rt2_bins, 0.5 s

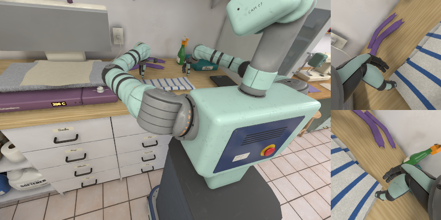R 663 -154 646, -11 -1 -99, 99 7 -11, 38, tips 13 14 104, 18 65 105, 3 64 105. L 664 160 645, -11 1 -99, -99 8 11, 38, tips 12 -14 105, 18 -65 105, 4 -64 105. Base. Camera -196 339 1133, 69 -31 -66, -30 -95 13

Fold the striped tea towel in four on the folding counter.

0 71 138 161 132 91 158 139 128 128 128 128 128 128 128 128 128 73 119 163 123 91 99 141 128 128 128 128 128 128 128 129 128 128 128 128
